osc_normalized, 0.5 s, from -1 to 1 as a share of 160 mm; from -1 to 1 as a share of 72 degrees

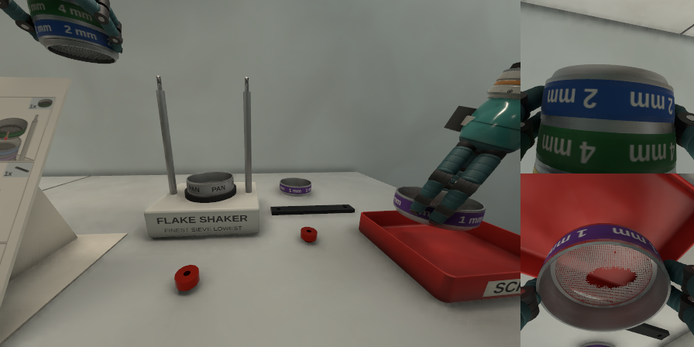R 359 -362 91, 28 11 -95, -35 94 1, 92, tips 0 -58 145, 12 50 146, -12 51 146. L 613 179 355, 87 -2 -49, 1 100 -2, 92, tips 0 56 146, 12 -54 147, -12 -53 147. Base. Head -16 14. Camera 191 -26 200, 93 -27 -25, -28 -96 0

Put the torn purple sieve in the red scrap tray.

[-0.052, -0.102, -0.015, -0.003, 0.001, 0.013, -0.22, 0.000, 0.000, 0.000, 0.000, 0.000, 0.000, 0.000, 0.000, 0.000, 0.000, 0.000, 0.000, 0.000, 0.000, 0.000, -0.23, 0.000, 0.000, 0.000, 0.000, 0.000, 0.000, 0.000, 0.000, 0.000, 0.000, 0.000, 0.000, 0.000, 0.000]
